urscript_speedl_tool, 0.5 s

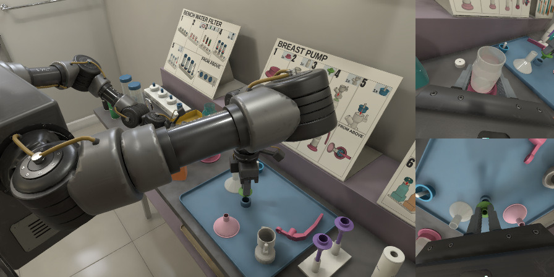R 73 641 626, 0 100 0, 5 0 -100, 15. L -33 660 863, 92 37 -14, -15 1 -99, 51. Base. Camera 710, -3 59 81, 100 6 0

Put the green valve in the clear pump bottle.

speedl(in_tool([-0.031, -0.081, -0.093, 0.01, 0.00, -0.43]), a=5) # right
rq_move(236) # right
speedl(in_tool([0.000, 0.000, 0.000, 0.00, 0.00, 0.00]), a=5) # left
rq_move(162) # left
set_base([0.000, 0.000, 0.000])
